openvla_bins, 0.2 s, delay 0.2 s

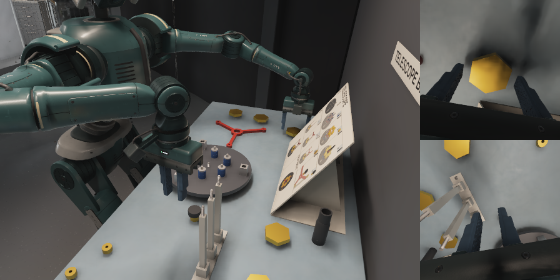R -73 107 617, -1 88 48, -87 -24 42, 26. L 341 -49 1193, -2 87 50, 94 18 -29, 78. Base. Camera 1382, 1 -87 -50

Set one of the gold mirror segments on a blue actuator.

128 128 128 128 128 128 59 128 128 128 128 128 128 181 128 128 128
